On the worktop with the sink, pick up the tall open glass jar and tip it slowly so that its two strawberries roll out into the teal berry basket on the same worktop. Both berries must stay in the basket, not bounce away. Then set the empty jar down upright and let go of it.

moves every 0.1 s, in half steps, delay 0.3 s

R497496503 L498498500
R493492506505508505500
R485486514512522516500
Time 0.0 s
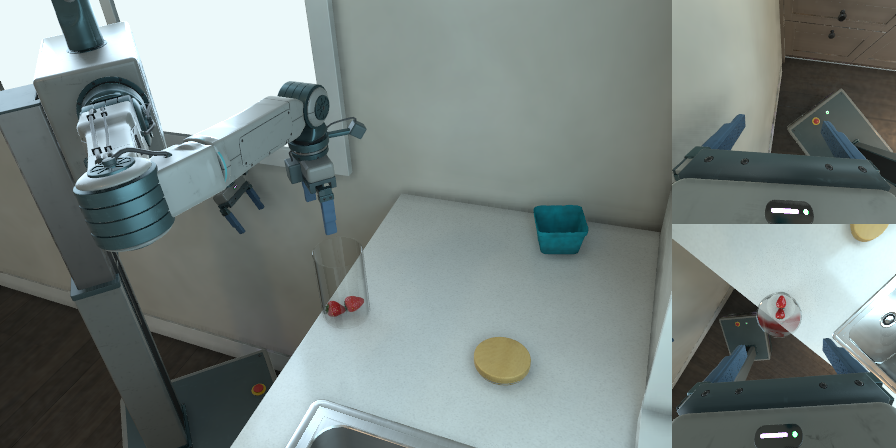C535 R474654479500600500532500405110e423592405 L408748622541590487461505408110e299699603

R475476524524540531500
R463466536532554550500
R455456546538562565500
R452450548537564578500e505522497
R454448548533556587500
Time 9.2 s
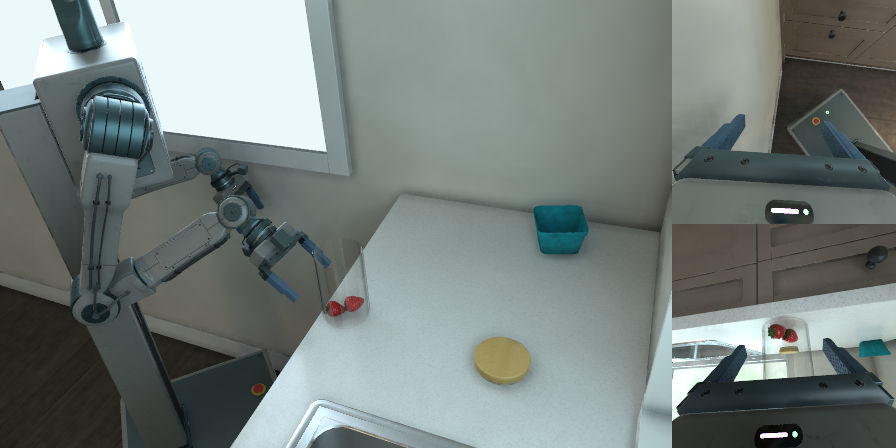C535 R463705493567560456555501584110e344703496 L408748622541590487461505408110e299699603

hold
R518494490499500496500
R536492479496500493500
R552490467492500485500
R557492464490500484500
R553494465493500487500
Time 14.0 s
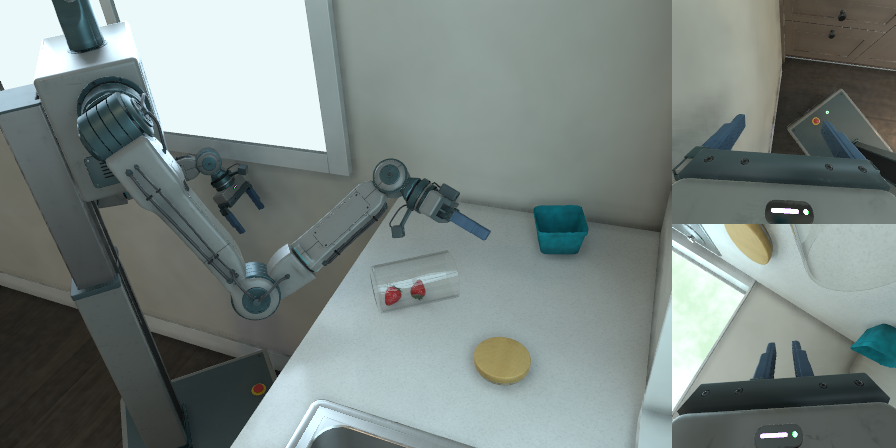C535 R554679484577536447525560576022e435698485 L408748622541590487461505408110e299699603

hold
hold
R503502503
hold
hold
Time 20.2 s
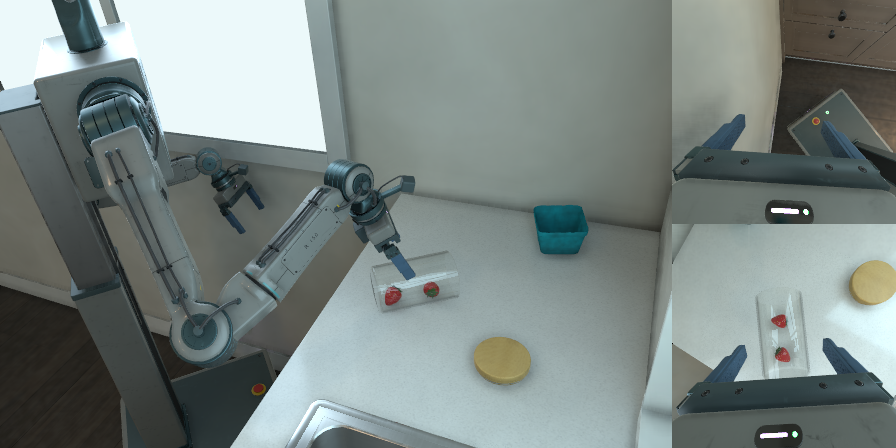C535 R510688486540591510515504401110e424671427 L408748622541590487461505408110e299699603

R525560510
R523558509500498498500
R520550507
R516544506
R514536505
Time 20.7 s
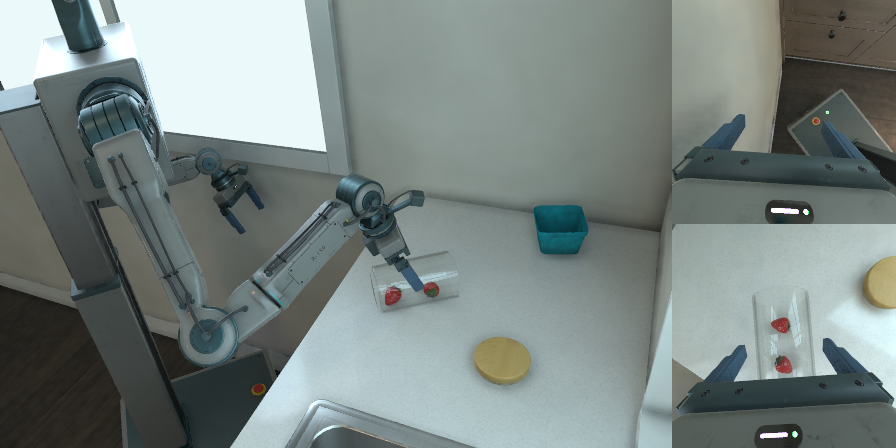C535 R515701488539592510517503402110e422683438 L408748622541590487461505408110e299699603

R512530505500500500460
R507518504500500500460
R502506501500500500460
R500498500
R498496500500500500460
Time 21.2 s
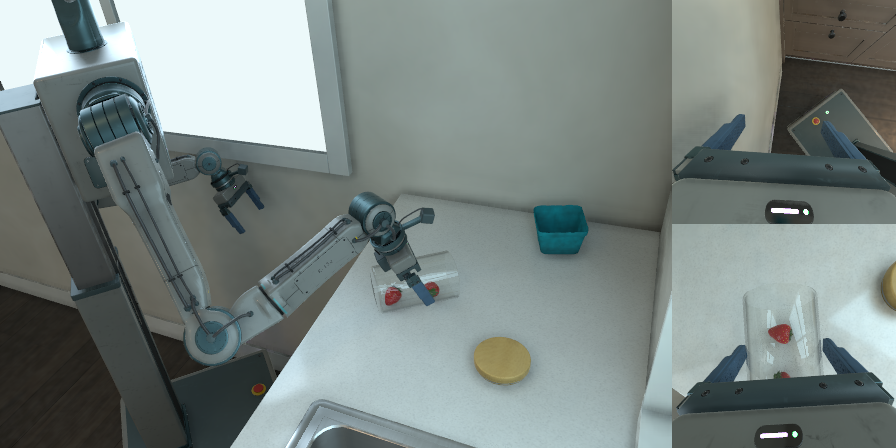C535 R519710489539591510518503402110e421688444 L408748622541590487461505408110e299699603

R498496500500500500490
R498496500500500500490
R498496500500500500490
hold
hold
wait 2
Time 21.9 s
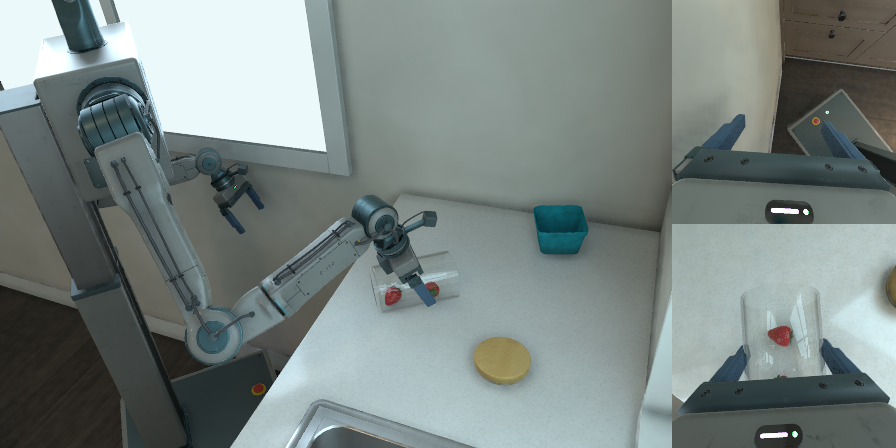C535 R520711489539591511518504402099e421688444 L408748622541590487461505408110e299699603

R505488503503506503500
R513480503506512509500
R522468505512518516500
R526460506515522521500
R530452507518526523500
R530452507518528524500
R530454507518528524500
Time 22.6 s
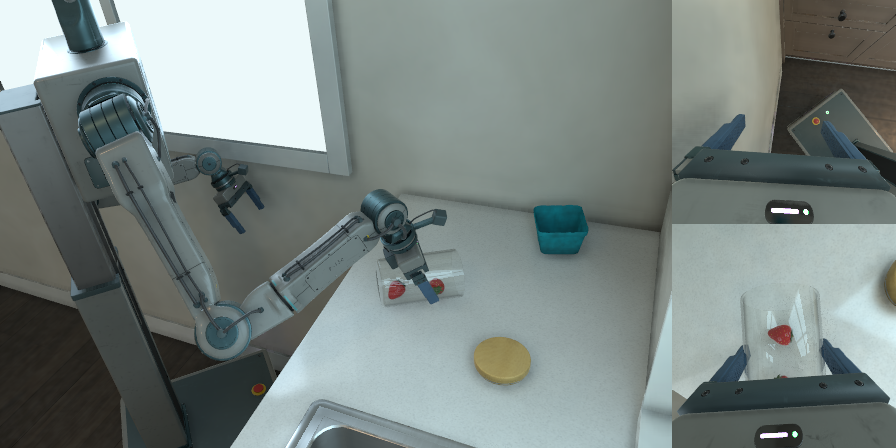C535 R524707490533594513508511401099e428687447 L408748622541590487461505408110e299699603

R533458509520528524500
R535460508520530522500
R537462508519534520500
R539464509518536514500
R541466509519536512500
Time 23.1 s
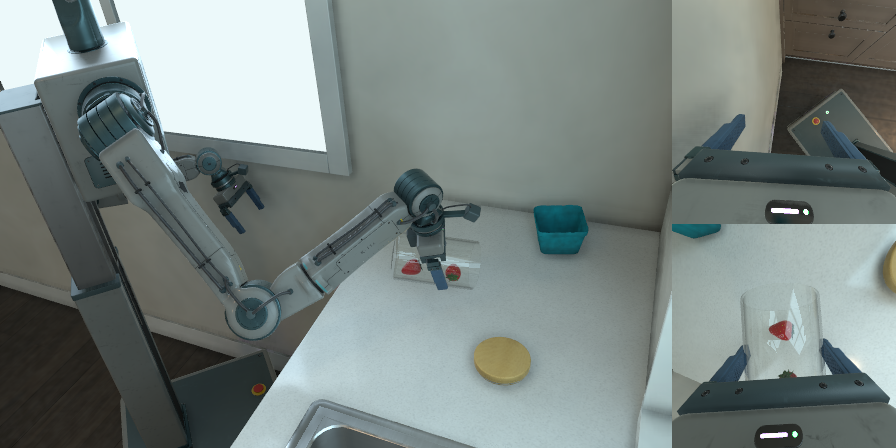C535 R531700491519596521484524404099e440683452 L408748622541590487461505408110e299699603

R545470508518538506500
R547472507517540504500
R549478507515540501500
R550480504514540499500
R548484503513540495500
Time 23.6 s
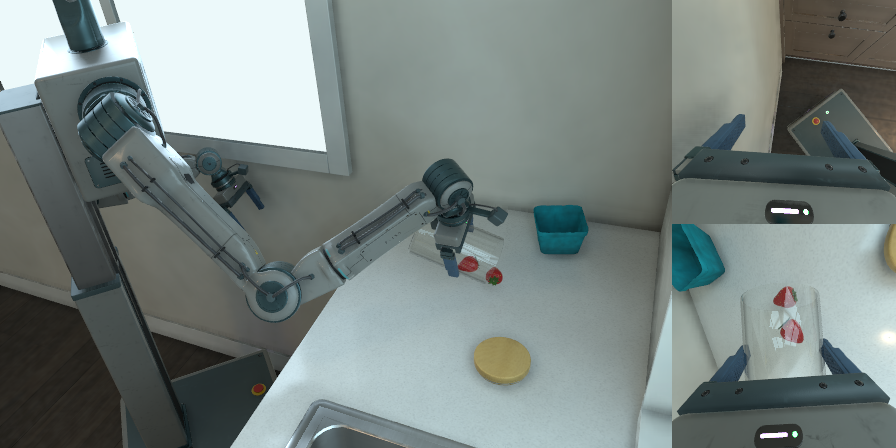C535 R541693492517594530455535418099e450677458 L408748622541590487461505408110e298699603

R548484503513540493500
R546486501510540491500
R546484501510540491500
R548484501512540489500
R548486501511540487500
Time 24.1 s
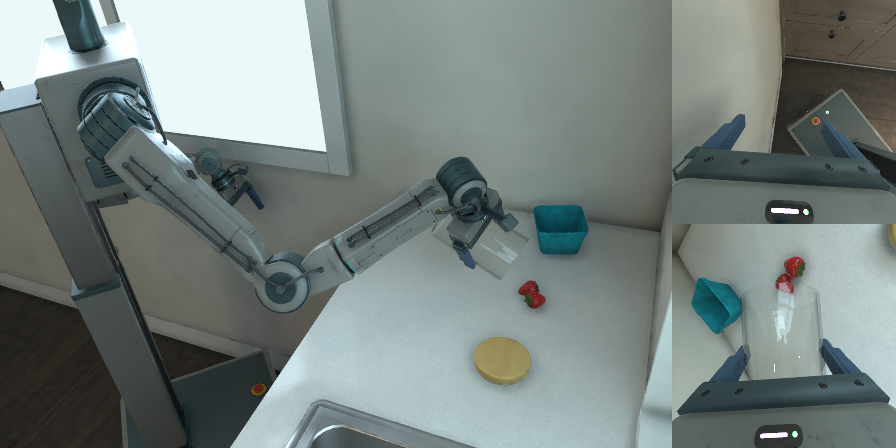C535 R553691493529590533433544440099e454675461 L408748622541590487461505408110e298699603

R546488501511540487500
R543488500511540485500
R543486500511540485500
R545486498508540484500
R545486498508540484500
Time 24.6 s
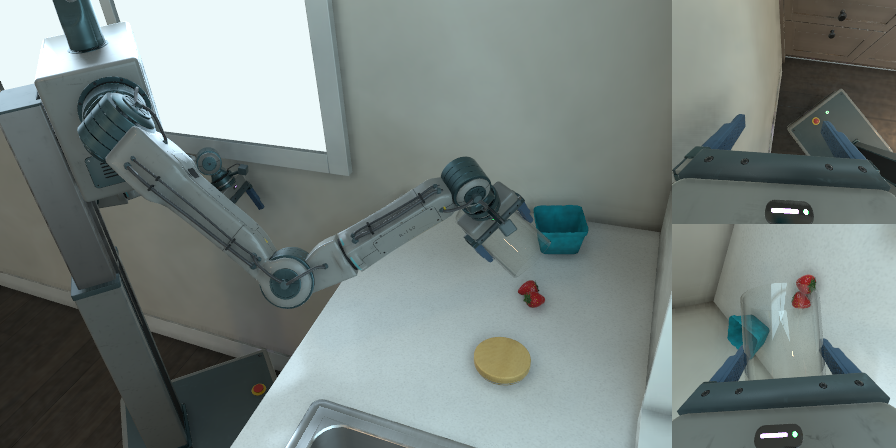C535 R565689493547584528422554468099e456675464 L408748622541590487461505408110e298699603

R545486498508538482500
R544488496507538480500
R544488496507538480500
R542486494507538478500
R542486494507538478500
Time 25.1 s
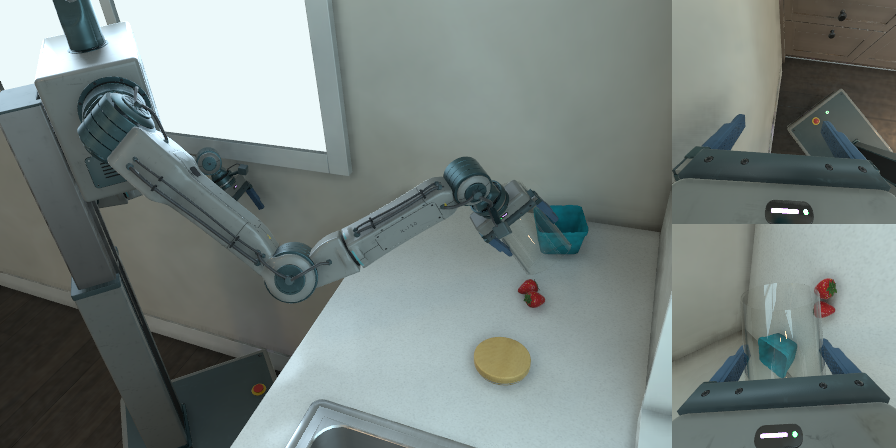C535 R576687492564575517424565497099e457677469 L408748622541590487461505408110e298699603

R543486492505536476500
R543486492505536476500
R543486490504536474500
R543484492504534472500
R545484489503532470500
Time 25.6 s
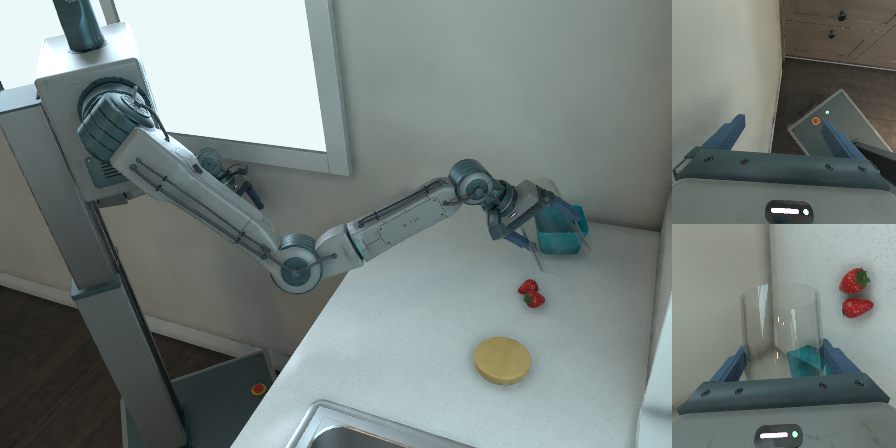C535 R587686490578563499438576521099e458678477 L408748622541590487461505408110e298699602

R547482489503530468500
R547480489502528467500
R543482492503524468500
R535482494502516473500
R526484498501510479500
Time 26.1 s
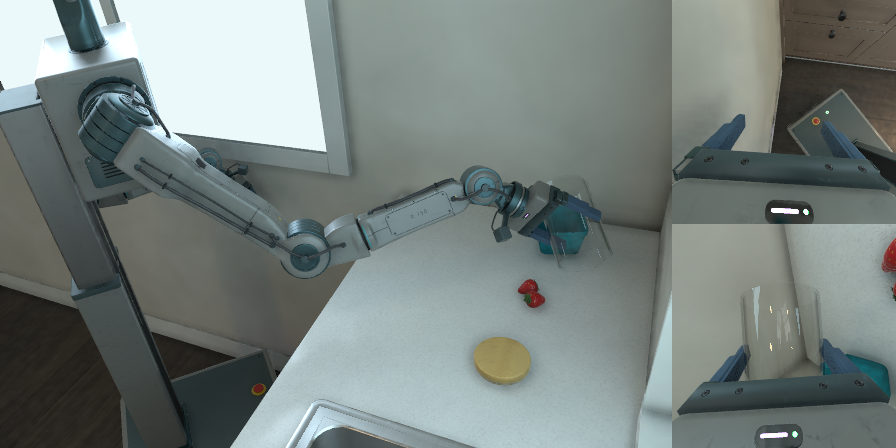C535 R599684487586546479464586537099e462677486 L408748622541590487461505408110e298699602

R514486499
R504490499501502494500
hold
hold
hold
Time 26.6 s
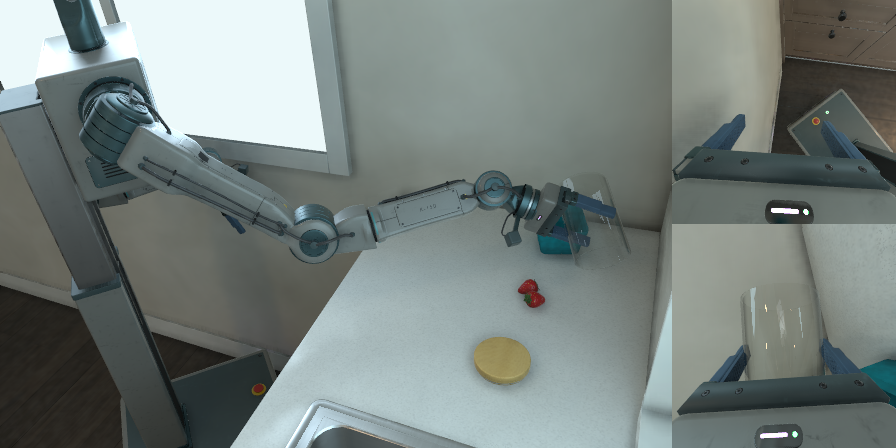C535 R606682486590531470483590541099e466672492 L408748622541590487461505408110e298699602

hold
hold
R494492499
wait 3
R483494514495498505500
R469498526489496513500
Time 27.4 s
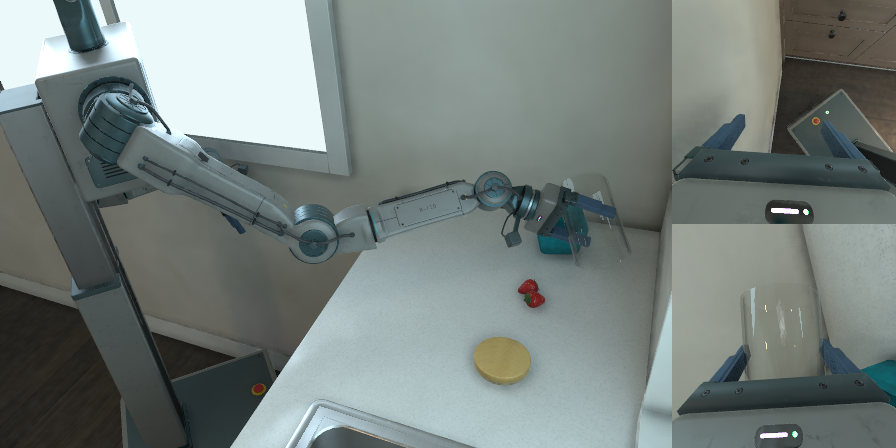C535 R606682485590531470483590541099e466672492 L408748622541590487461505408110e298699603

R454502540481494523500
R445504546478492528500
R442506551476488530500
R440504549479486532500
R439506547479484532500
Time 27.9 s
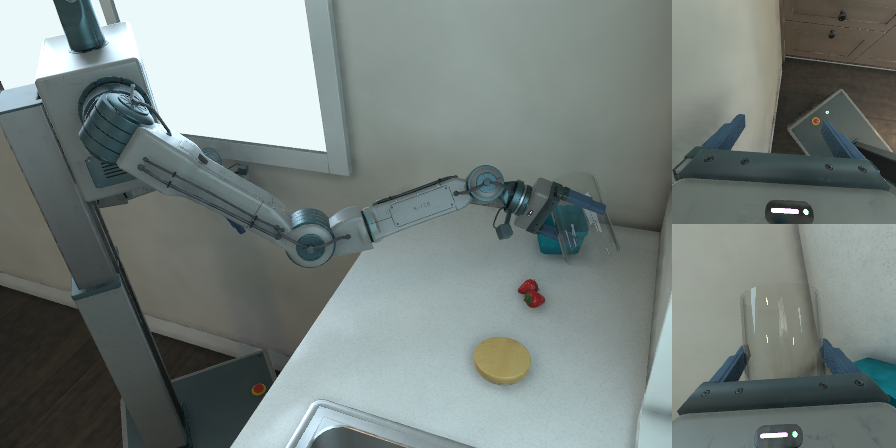C535 R600684491587539470470590531099e463677494 L408748622541590487461505408110e298699602

R439504547481484531500
R439506545481482531500
R441506545481482531500
R440508543483480533500
R442508541483480533500
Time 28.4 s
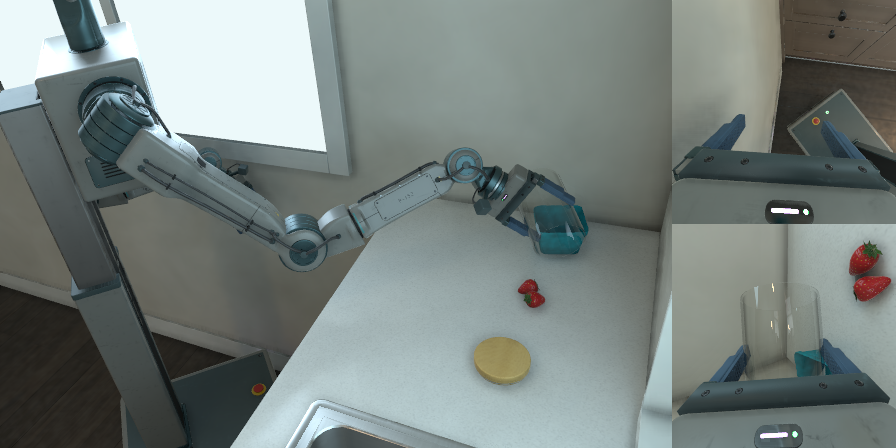C535 R587686502579555472446583511099e458682498 L408748622541590487461505408110e298699602

R441510539483480533500
R439512539483480531500
R439514537483480531500
R439516539483478531500
R437518540483478533500
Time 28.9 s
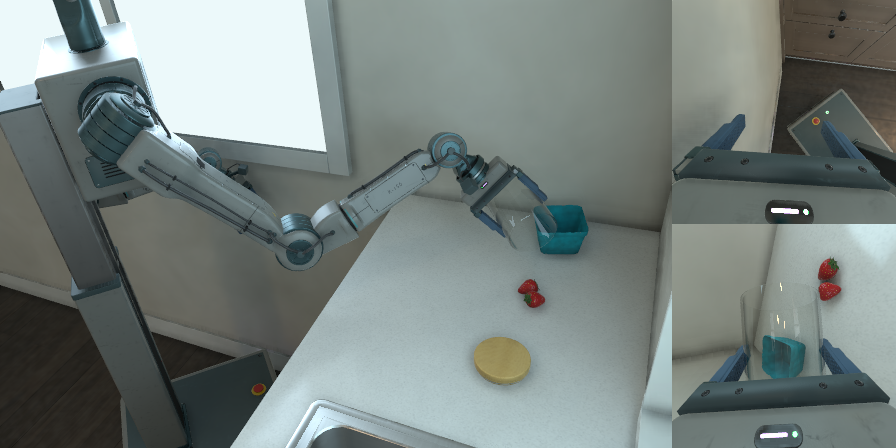C535 R574689511567570475426567490099e456684503 L408748622541590487461505408110e298699602

R437522538483480533500
R435526538483480533500
R435528536485480532500
R433530539486480534500
R435532536488480534500
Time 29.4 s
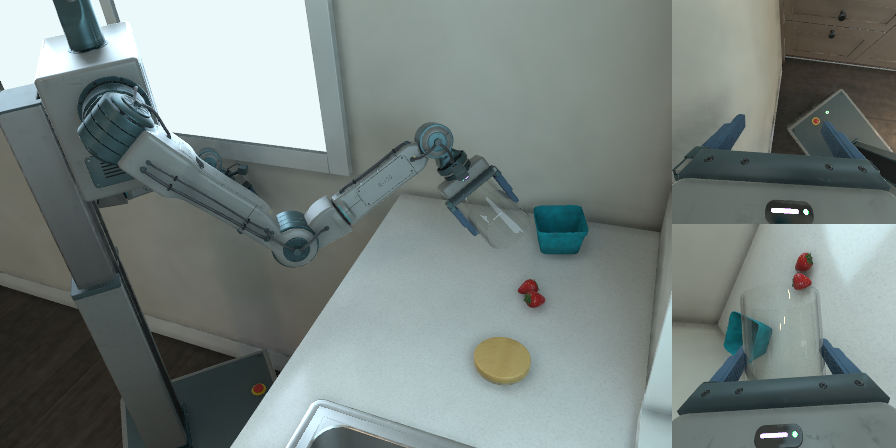C535 R560695520552581474416544469099e452686510 L408748622541590487461505408110e298699602

R446538531490484527500
R460542522493488520500
R474540512495492514500
R485534506
R492526502
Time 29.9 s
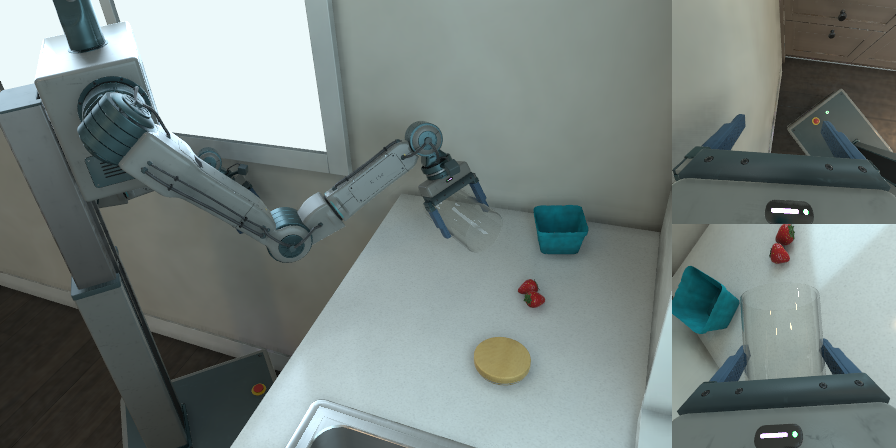C535 R549703527537589473414522454099e449688515 L408748622541590487461505408110e298699602

R496518501
hold
R498502500500500500514
hold
hold
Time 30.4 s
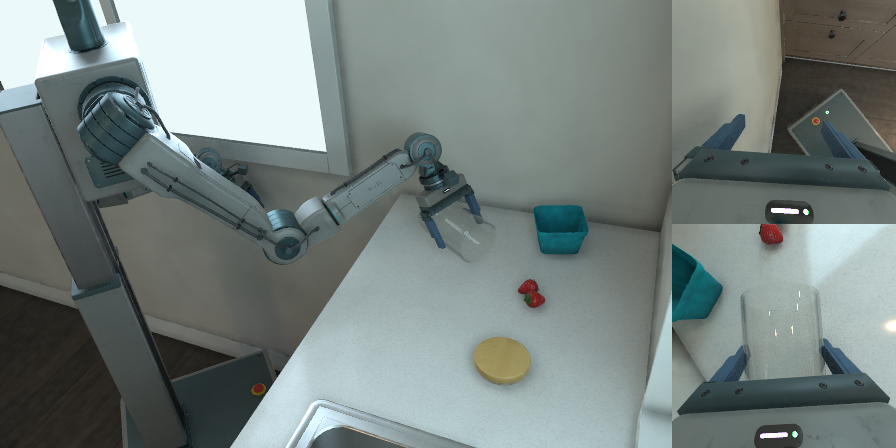C535 R547711528534590472414517452099e446690517 L408748622541590487461505408110e298699602

hold
hold
hold
R498498500502500500500
R496498501509498504500
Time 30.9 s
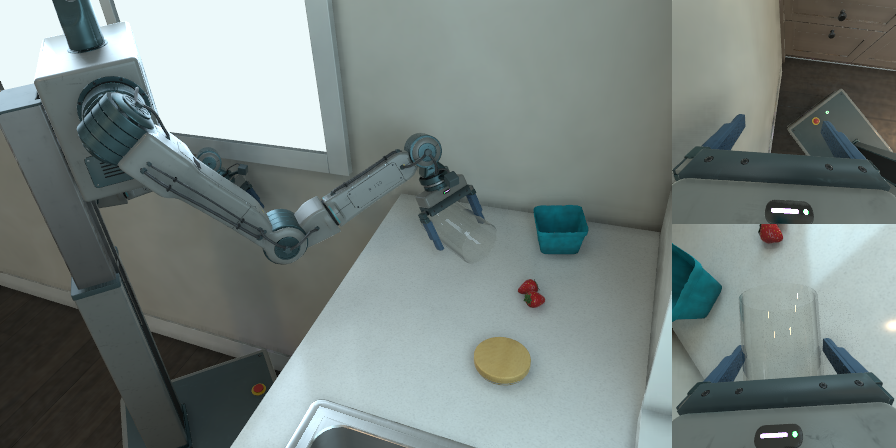C535 R547711528534590472414517452110e447690517 L408748622541590487461505408110e298699603

R495498503516496508500
R495498503526494514500
R495498505533494519500
R494498508536494520500
R494498508536494520500
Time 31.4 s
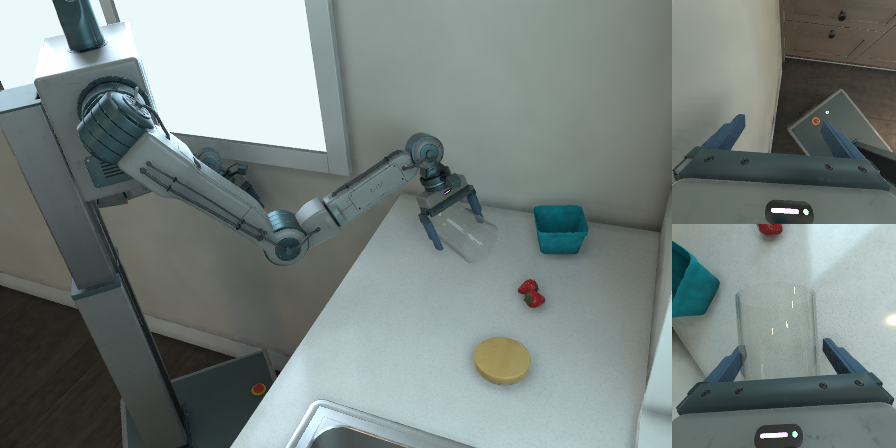C535 R546711529531593479414518452110e447690515 L408748622541590487461505408110e298699603

R492498508536494520500
R492496508538492520500
R492494508538492522500
R492494508536492520500
R493494506531494517500
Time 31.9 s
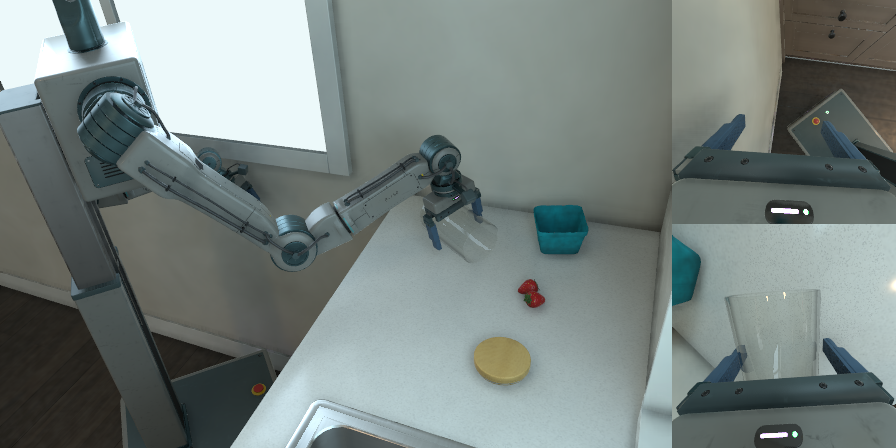C535 R545711531517598506414518452110e453687505 L408748622541590487461505408110e298699603

R495496505524496513500
R497496503514498507500
R497496503
hold
R498496500500500500460
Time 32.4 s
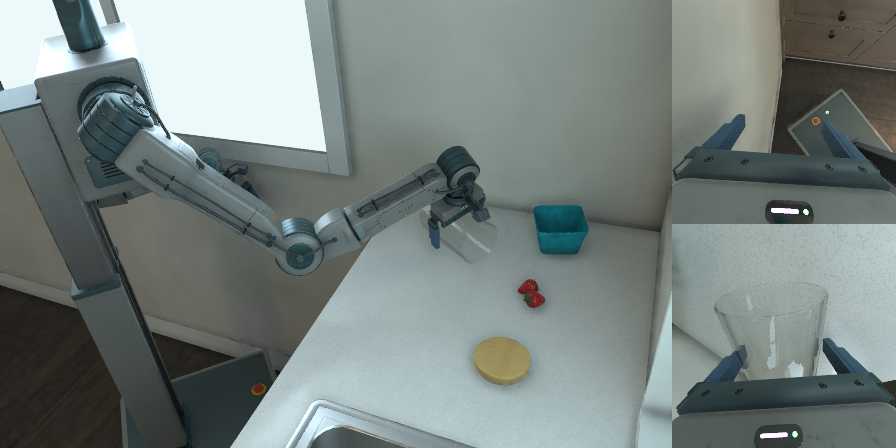C535 R544711532503595531414518452110e457683497 L408748622541590487461505408110e298699603

R498498500500500500460
R498498500500500500460
hold
R496498499500500500490
R496498499500500500490
R498498499500500500490
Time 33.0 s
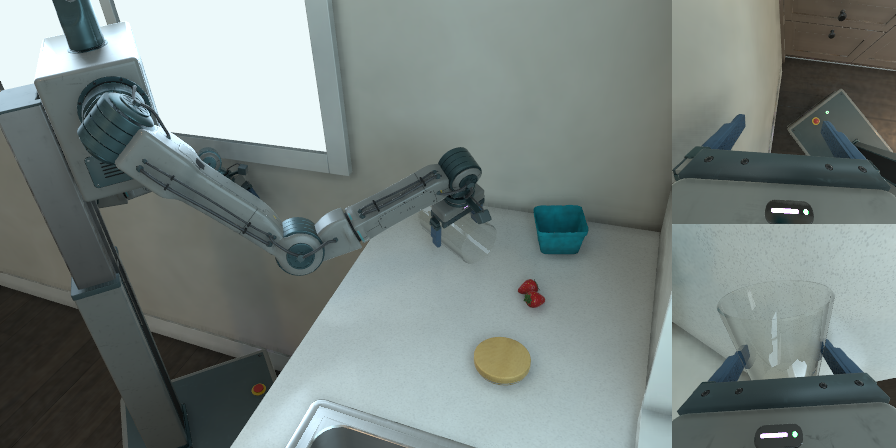C535 R544711532502595532414518452098e458682496 L408748622541590487461505408110e298699603

hold
hold
R498498500
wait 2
R498484500494496493500
R499468502488494484500
R499450504483490473500
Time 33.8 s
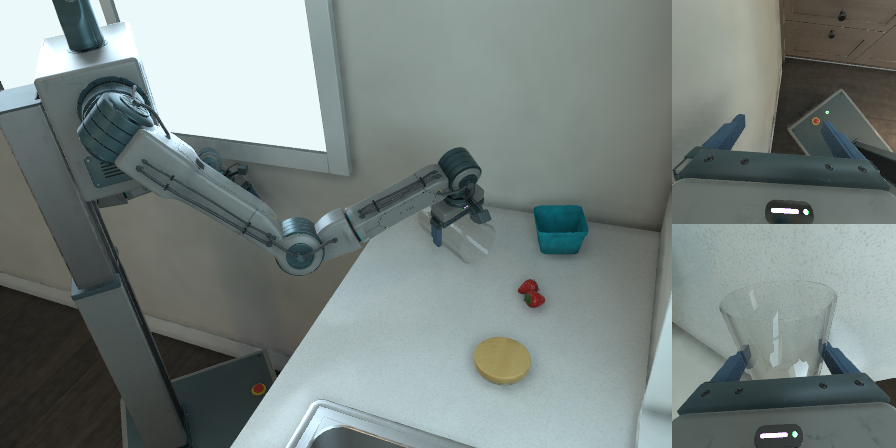C535 R544711532502595532414518452098e458682496 L408748622541590487461505408110e298699603

R498442507480488468500
R497440505479488464500
R497446503479490464500
R499454502479490464500
R500458502479490464500
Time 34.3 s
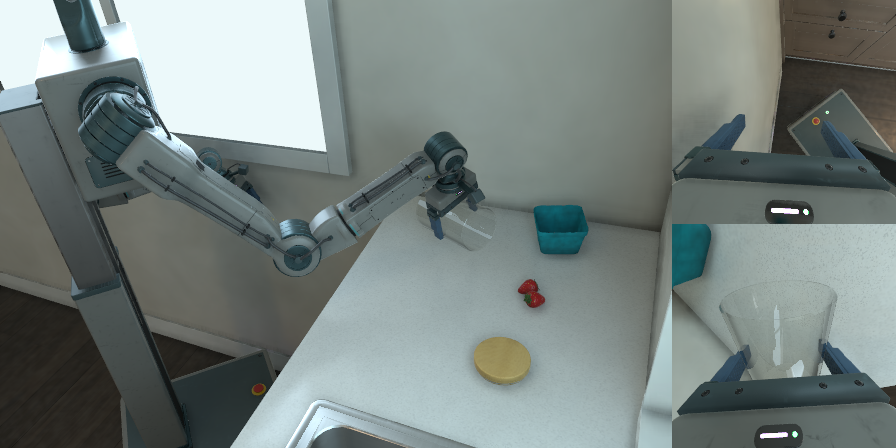C535 R544702533519596520422527443098e454686500 L408748622541590487461505408110e298699602

R500464502479490464500
R500466500479492462500
R498470500477492464500
R498472500475492465500
R498478500475490465500
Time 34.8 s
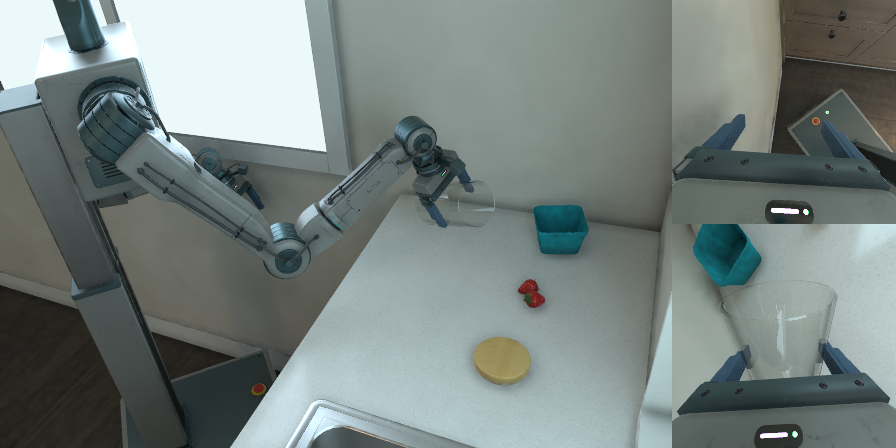C535 R545694533542590508435536433098e449690504 L408748622541590487461505408110e298699603

R500482498473490465500
R501484498472490468500
R501486496472492468500
R499488496470492468500
R498490499468492471500
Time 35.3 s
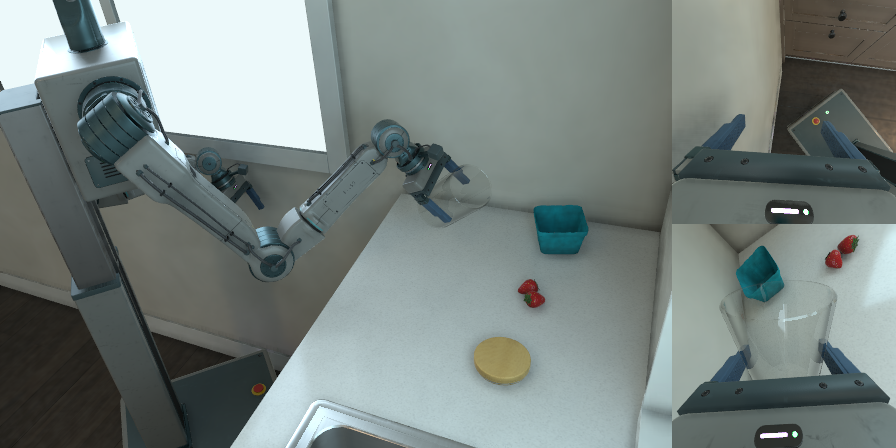C535 R545690533565575494451537421098e438697510 L408748622541590487461505408110e298699603

R498490499466492471500
R498492499467492473500
R496498499467492473500
R492500500465492475500
R490506500465492475500
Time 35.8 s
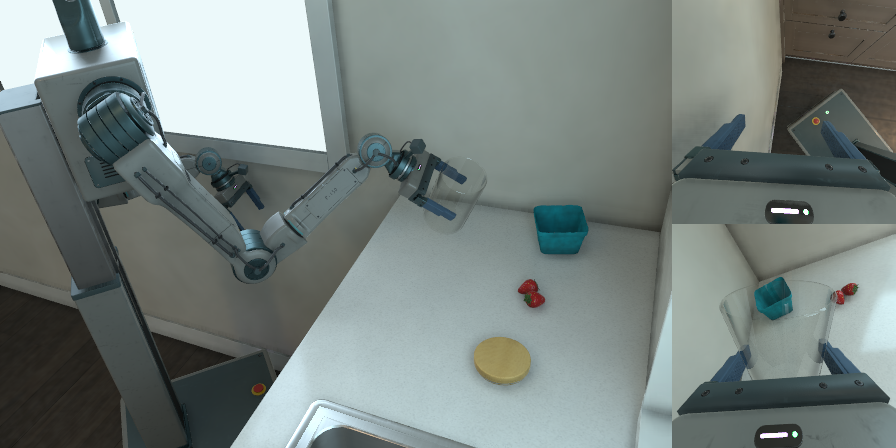C535 R546688532582555483464525410098e427701516 L408748622541590487461505408110e299699603

R486512503466490477500
R486524503473492482500
R486534503481494488500
R490536502488496495500
R494530501495498497500
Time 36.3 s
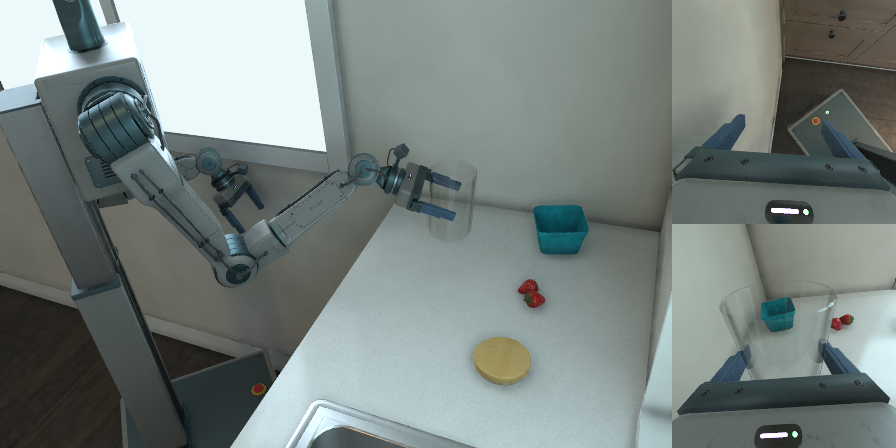C535 R545691533591533476473506404098e416705519 L408748622541590487461505408110e299699603

R496518499
hold
R498496499
hold
hold
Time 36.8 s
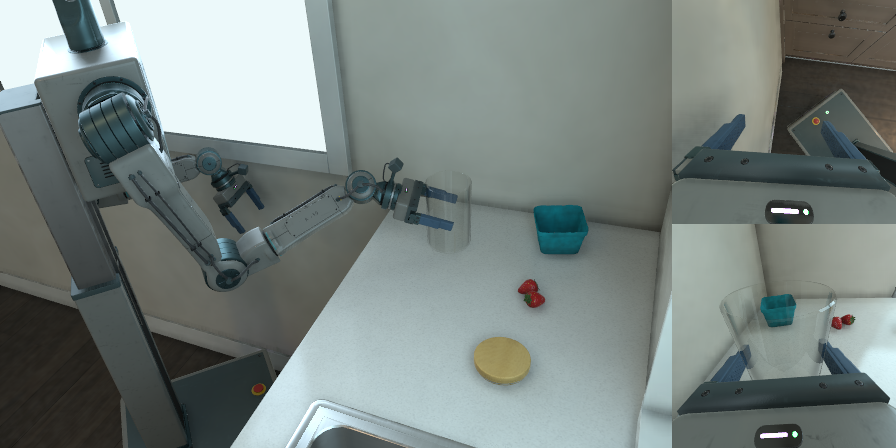C535 R544698533593528476475500403098e410707518 L408748622541590487461505408110e299699603

hold
hold
R500496498500500498500
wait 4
R496498499
R496502499
R498506499
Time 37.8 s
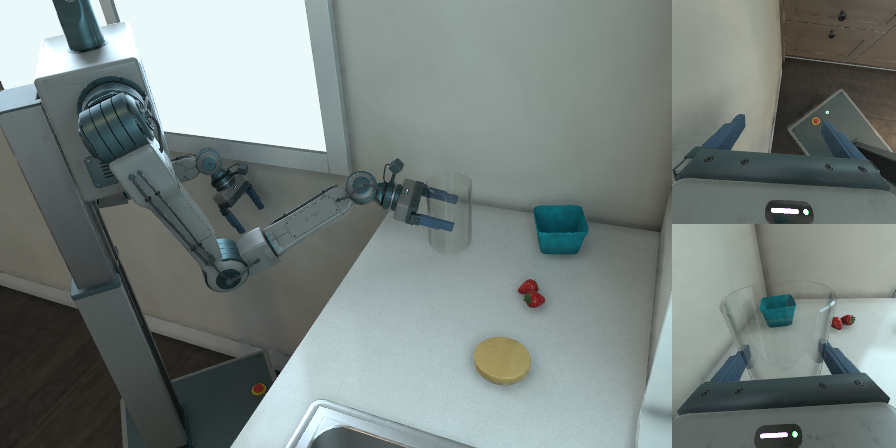C535 R544698533593527476475500403098e410707518 L408748622541590487461505408110e299699603

R498508499
R498496499
hold
hold
hold
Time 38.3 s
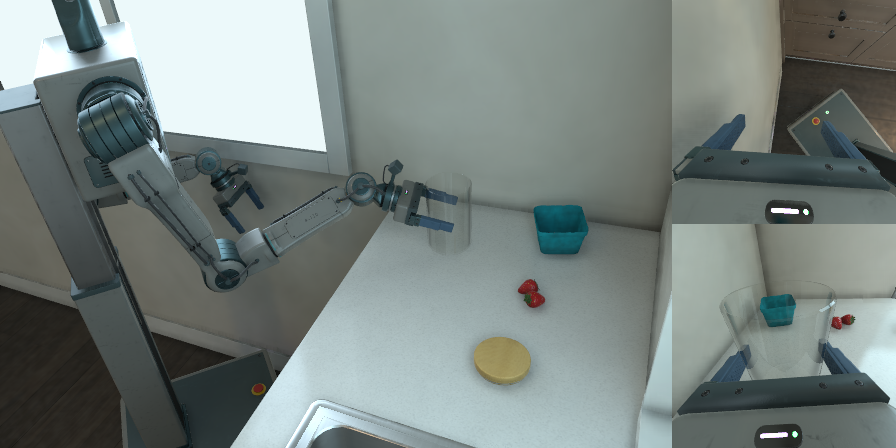C535 R544699533593527476476499403098e410707518 L408748622541590487461505408110e299699603

hold
hold
R498496500500500500514
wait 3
R496498499502500501500
R484500502508496506500
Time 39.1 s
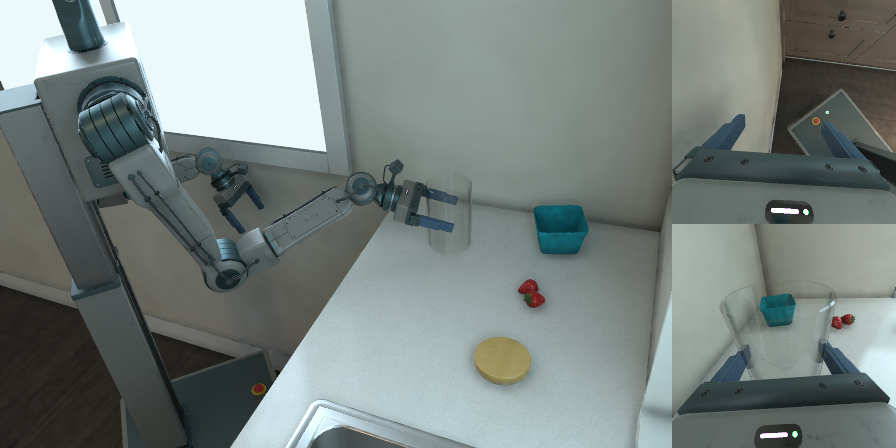C535 R544699533593527476475499403098e410707518 L408748622541590487461505408110e299699603

R468500504513492513500
R451500503516484517500
R441498502516474517500
R445498495511466514500
R453498484507462513500
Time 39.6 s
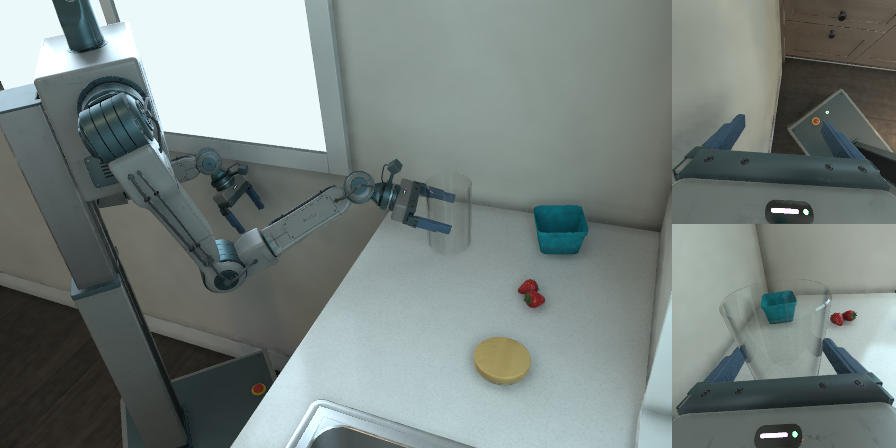C535 R542699533593532479477503403110e408708517 L408748622541590487461505408110e299699603

R463502476503460512500
R470504470500460510500
R476506467495460512500
R479506464490460511500
R483504463488460509500
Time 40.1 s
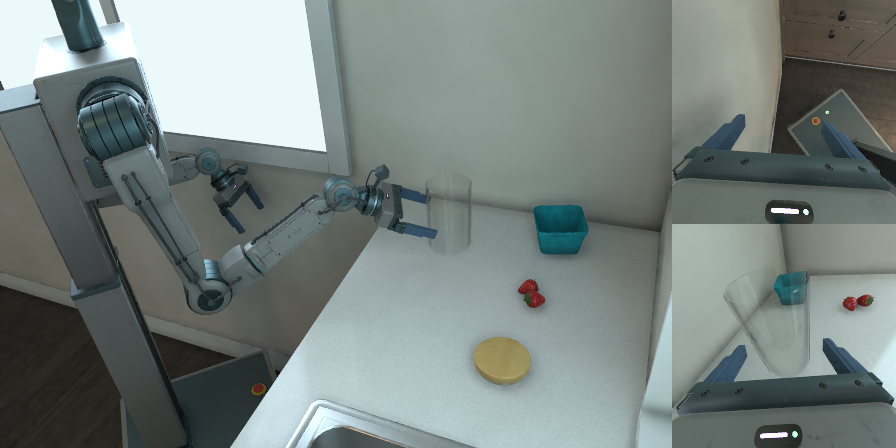C535 R530699532590543505501509400110e402710501 L408748622541590487461505408110e299699603

R486506460486460510500
R493506454484462510500
R501508451482464510500
R510510446480464511500
R520510444480466513497
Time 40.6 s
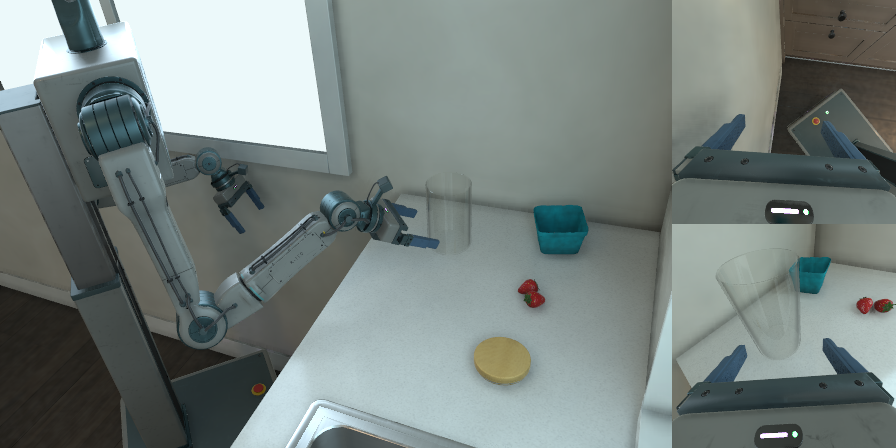C535 R526701523580552531534503406110e407704467 L408748622541590487461505408110e299699603

R533510439481466517500
R547512437484466520482
R564508433489468521500
R577504434493468522463
R585496432494470520500
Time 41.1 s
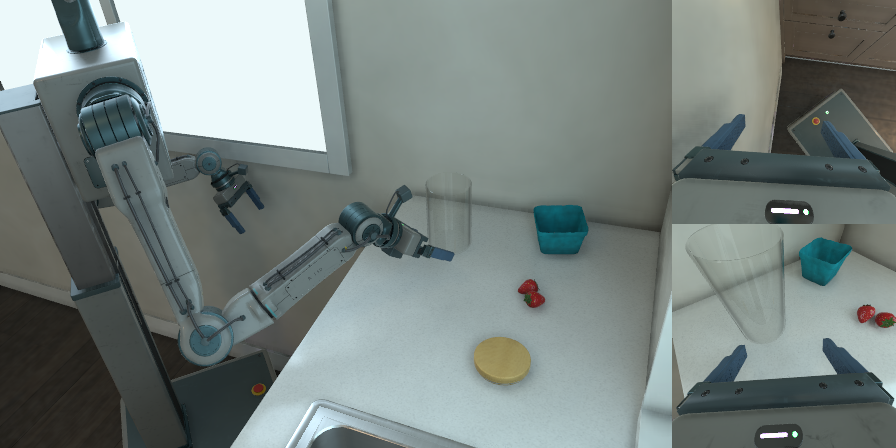C535 R529704512565564541557495418110e416694450 L408748622541590487461505408110e299699603

R589492434496470517483
R589486432495470515500
R589484432493470512500
R585482432491472506500
R580482438488474503500
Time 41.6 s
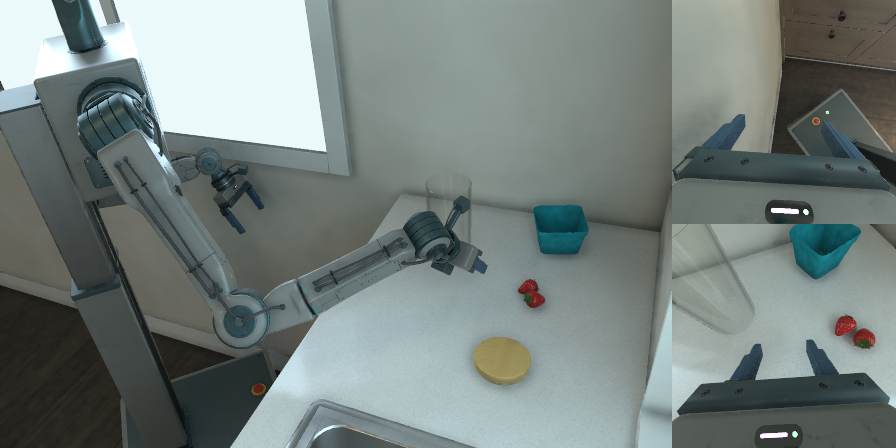C535 R547705496542576550576501435061e437683450 L408748622541590487461505408110e299699603

R564484450489480498500
R547486464489486496500
R524492480
R508492492
R500496498498500499500
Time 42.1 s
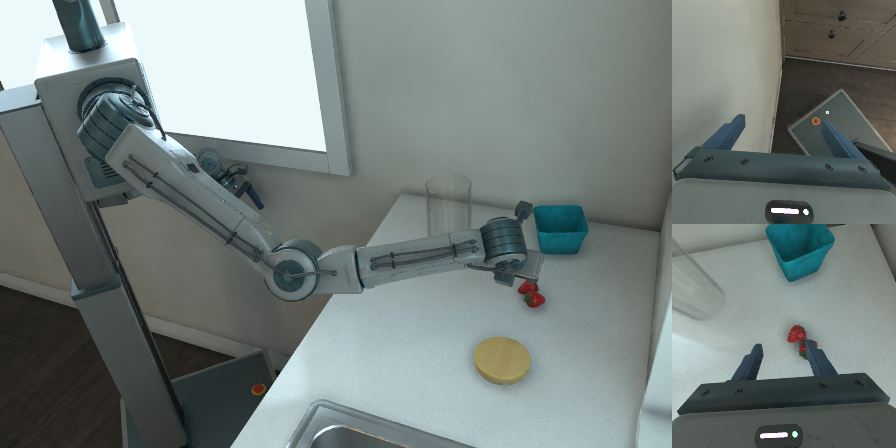C535 R567702480525580554589503454061e464663461 L408748622541590487461505408110e298699603

hold
hold
R501508487498498500497
R505518476498496500496
R508532473500496500508
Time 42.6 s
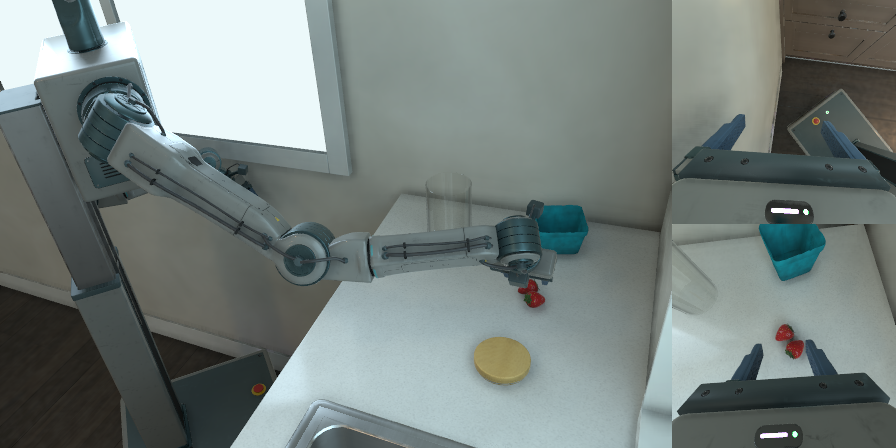C535 R570702478525582552590500456061e466661462 L408748622541590487461505408110e298699603

R510542483500496498500
R510544500498496499497
R510540514
R507532519
R506526517500500500497
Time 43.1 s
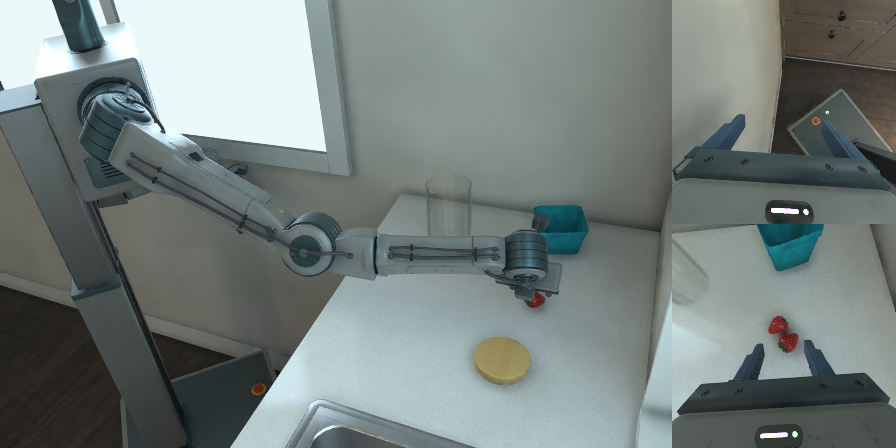C535 R571707474524582553591500458057e470657464 L408748622541590487461505408110e298699603

R504518516
R501514514
R500508508
hold
hold
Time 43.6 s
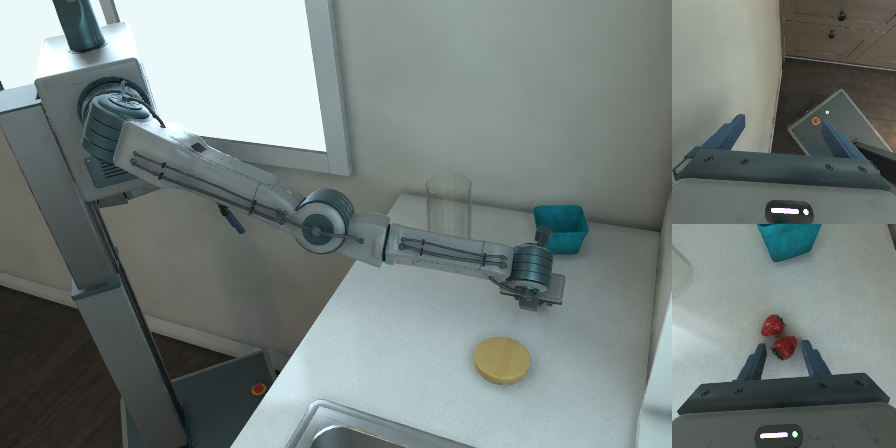C535 R574716477523582553591500460051e476649470 L408748622541590487461505408110e298699603

R494496501498500500497
R494494501498500500496
R494496501500500500508
hold
R497494503500500498497
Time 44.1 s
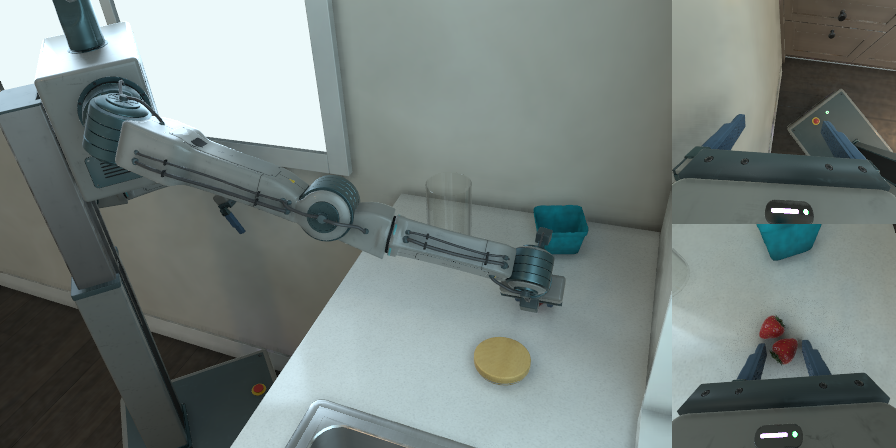C535 R574717478523582552591500459051e478645472 L408748622541590487461505408110e298699603

R497494503
hold
hold
R496496501500500500497
hold
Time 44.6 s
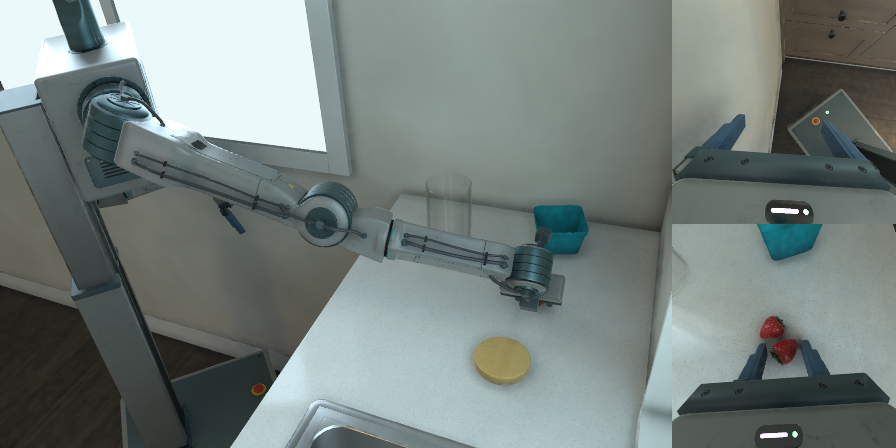C535 R574717478523582552591500460049e476648472 L408748622541590487461505408110e298699603

R496496501500500500497
hold
R494494501500500500497
hold
hold
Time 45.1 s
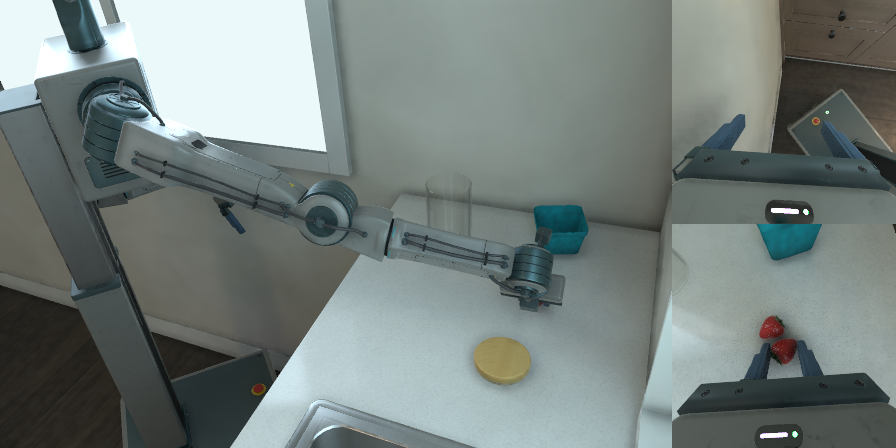C535 R574717478523582552591500460038e477647472 L408748622541590487461505408110e298699603

R497496503500500500497
R497496503
hold
hold
hold
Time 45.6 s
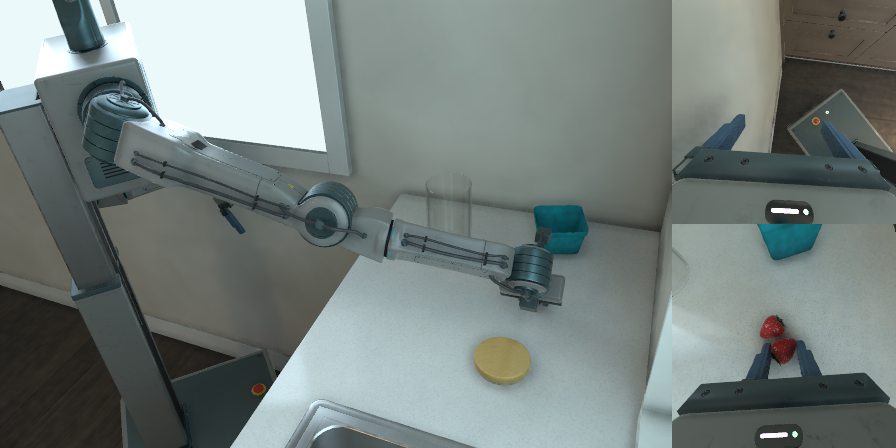C535 R574717478523582552591500460035e477647472 L408748622541590487461505408110e298699603

hold
R494474501
R493448504500502500500
R490420509
R483402516500504500500
R478392528498506500500
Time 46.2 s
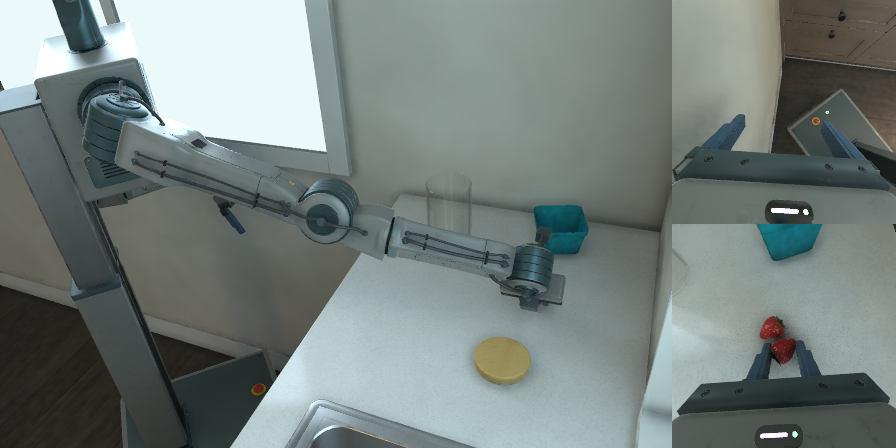C535 R574716478523582552591500460034e477647472 L408748622541590487461505408110e298699603

R472394538497510503500
R466398547497516503500
R461406552495520505500
R457416560495522505500
R452424567493522506500
